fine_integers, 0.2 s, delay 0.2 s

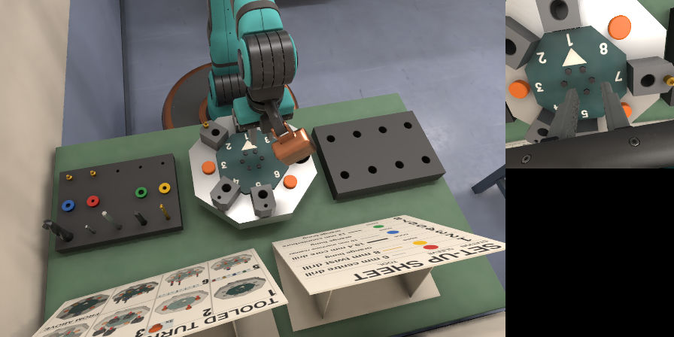R 497 83 160, 0 1 -100, -26 97 1, 28. Camera 905 34 777, -47 4 -88, 3 100 3
49721,8264,16006,-4121,31142,90,2801

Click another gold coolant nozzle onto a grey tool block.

50070,-4244,14753,-4122,31148,-64,2801
